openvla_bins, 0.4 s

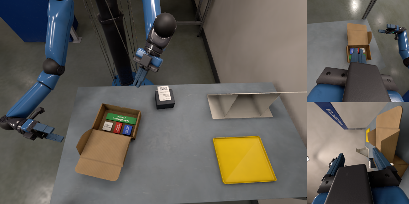R -441 148 633, 97 25 -7, -10 58 81, 88. L -62 -73 549, -45 82 35, -87 -49 2, 4. Base. Camera 894, 2 -46 -89

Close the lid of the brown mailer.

128 128 128 128 128 128 239 128 128 128 128 128 128 19 128 115 139
